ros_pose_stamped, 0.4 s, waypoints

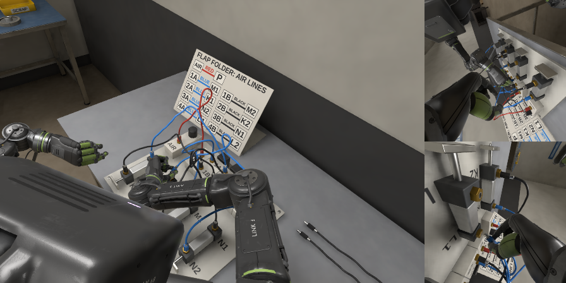R 545 63 87, 68 -55 -48, 63 78 0, 0, tips 17 36 124, 16 56 125, 6 45 62, -10 44 56, -22 42 51. L 505 281 177, 71 -62 -34, 66 76 0, 11, tips 15 -28 124, 15 -66 125, 6 -43 74, -10 -40 66, -21 -39 60. Base. Camera -16 -129 826, 70 8 -71, 17 -98 6
right_pose: {position: {x: 0.5449, y: 0.0628, z: 0.0872}, orientation: {x: 0.288, y: 0.812, z: -0.172, w: 0.478}}
right_gripper: {position: 0.0000}
right_thumb: {thumb_x: 0.0169, thumb_y: 0.0361, thumb_z: 0.1239}
right_index: {index_x: 0.0160, index_y: 0.0563, index_z: 0.1251}
right_middle: {middle_x: 0.0062, middle_y: 0.0449, middle_z: 0.0624}
right_ring: {ring_x: -0.0098, ring_y: 0.0436, ring_z: 0.0557}
right_little: {little_x: -0.0219, little_y: 0.0418, little_z: 0.0508}
left_pose: {position: {x: 0.5047, y: 0.2808, z: 0.1767}, orientation: {x: 0.287, y: 0.766, z: -0.200, w: 0.539}}
left_gripper: {position: 0.0113}
left_thumb: {thumb_x: 0.0152, thumb_y: -0.0282, thumb_z: 0.1243}
left_index: {index_x: 0.0152, index_y: -0.0656, index_z: 0.1251}
left_middle: {middle_x: 0.0065, middle_y: -0.0434, middle_z: 0.0738}
left_ring: {ring_x: -0.0102, ring_y: -0.0399, ring_z: 0.0658}
left_little: {little_x: -0.0211, little_y: -0.0391, little_z: 0.0599}
base: {forward: 0.0000, left: 0.0000, turn_left: 0.000}

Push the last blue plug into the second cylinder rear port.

right_pose: {position: {x: 0.5574, y: 0.0487, z: 0.0792}, orientation: {x: 0.288, y: 0.812, z: -0.171, w: 0.478}}
right_thumb: {thumb_x: 0.0169, thumb_y: 0.0492, thumb_z: 0.1191}
right_index: {index_x: 0.0181, index_y: 0.0431, index_z: 0.1200}
right_middle: {middle_x: 0.0062, middle_y: 0.0450, middle_z: 0.0624}
right_ring: {ring_x: -0.0099, ring_y: 0.0439, ring_z: 0.0555}
right_little: {little_x: -0.0221, little_y: 0.0418, little_z: 0.0511}
left_pose: {position: {x: 0.5054, y: 0.2808, z: 0.1774}, orientation: {x: 0.287, y: 0.766, z: -0.199, w: 0.539}}
left_gripper: {position: 0.0118}
left_thumb: {thumb_x: 0.0152, thumb_y: -0.0283, thumb_z: 0.1243}
left_index: {index_x: 0.0152, index_y: -0.0654, index_z: 0.1251}
left_middle: {middle_x: 0.0064, middle_y: -0.0437, middle_z: 0.0738}
left_ring: {ring_x: -0.0103, ring_y: -0.0398, ring_z: 0.0659}
left_little: {little_x: -0.0212, little_y: -0.0391, little_z: 0.0600}
base: {forward: -0.0004, left: 0.0001, turn_left: 0.000}
